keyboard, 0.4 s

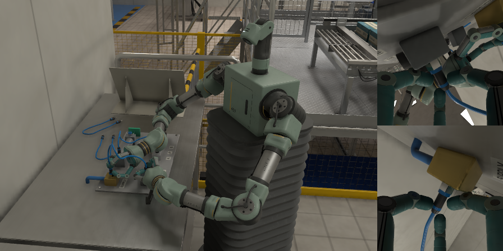R -312 832 1226, -75 21 -62, 63 -4 -78, 23, tips 0 -20 133, 17 10 133, -17 10 133. L -165 835 1233, -40 21 89, -91 5 -42, 21, tips 0 19 132, 15 -11 132, -16 -10 133. Base. Camera 912, 0 46 89, 100 0 0

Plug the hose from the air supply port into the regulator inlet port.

R> d16 r35 w19 i1 x1 L> d6 r9 s13 z2 index 1 1 1
